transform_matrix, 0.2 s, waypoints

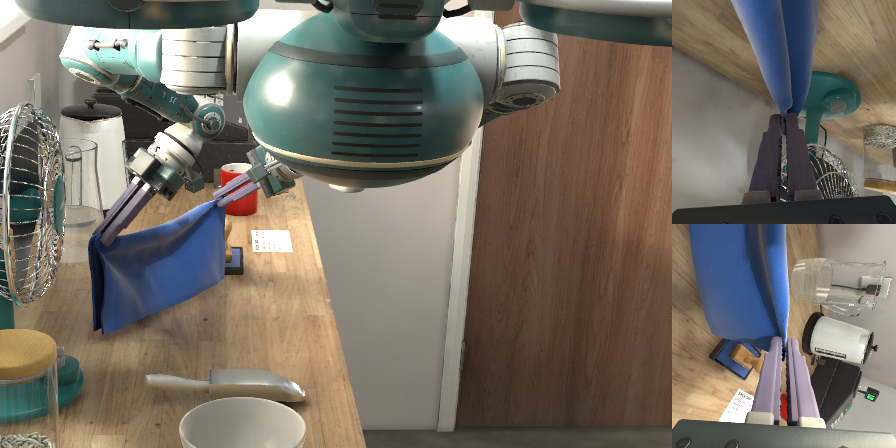R 470 164 164, 50 65 -57, 38 42 82, 4. L 263 339 165, -33 61 -72, -68 -69 -26, 4. Camera -1272 170 697, 94 -11 -31, -10 -99 5
right matrix: -0.776 0.382 0.501 0.470 0.629 0.424 0.651 0.164 0.036 0.821 -0.570 0.164; gripper: 0.004
left matrix: 0.653 -0.679 -0.335 0.263 -0.401 -0.685 0.608 0.339 -0.643 -0.263 -0.720 0.165; gripper: 0.004

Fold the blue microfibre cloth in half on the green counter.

right matrix: -0.814 0.409 0.411 0.449 0.579 0.526 0.623 0.121 0.039 0.745 -0.666 0.132; gripper: 0.000
left matrix: 0.688 -0.636 -0.348 0.232 -0.405 -0.735 0.544 0.284 -0.602 -0.233 -0.764 0.133; gripper: 0.002
